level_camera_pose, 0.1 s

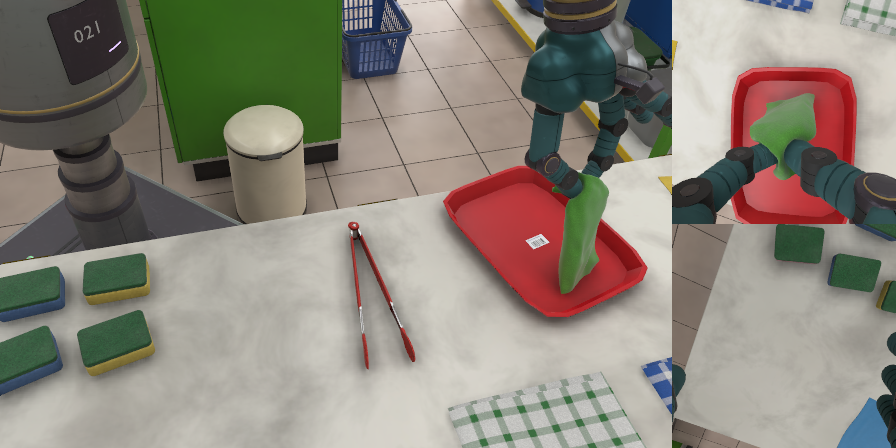R -494 520 302, 0 100 0, 79 0 62, 202, tips 0 -119 232, 37 116 235, 0 116 235, -37 116 235. L 351 616 680, 22 96 -16, -87 12 -48, 0, tips 0 14 232, 37 -164 206, 0 -14 235, -37 -164 206. Camera 797, 0 72 69, 100 0 0
R376630326500600500579500562202t500500500i500500500m500500500r500500500 L588654420522596484413512452000t500500500i500500500m500500500r500500500

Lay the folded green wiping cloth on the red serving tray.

L585659424519597486413510452001t500473486m500541478
